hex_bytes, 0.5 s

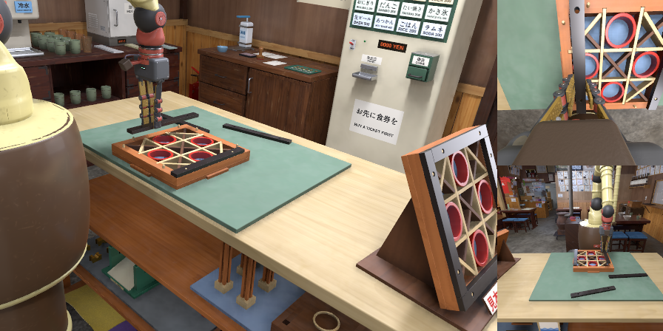R -239 403 1126, 1 100 0, 77 -1 -64, 23. Base. Camera 507, 4 42 91, 100 -8 0

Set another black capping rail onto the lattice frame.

7D06B591B7F9802816E29800800800
